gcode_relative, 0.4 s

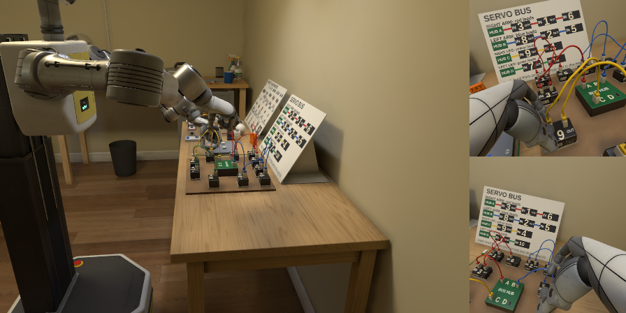R 582 -79 975, 2 41 -91, 100 -9 -2, 12, tips 16 30 122, 18 71 123, 6 46 79, -11 43 71. L 554 178 818, 2 -40 -92, -100 -8 1, 0, tips 18 -40 121, 19 -63 123, 7 -49 67, -11 -46 60. Base. Camera 488 -1171 1285, 12 93 -35, 99 -12 1

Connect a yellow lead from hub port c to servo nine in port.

T1 G91 G1 X0.0 Y0.0 Z0.0 A0.0 B0.0 C0.0 S12.4
T2 G91 G1 X0.0 Y0.4 Z-4.1 A0.0 B0.0 C0.0 S0.2
T2 M100 (thumb) 0.1 0.6 1.1
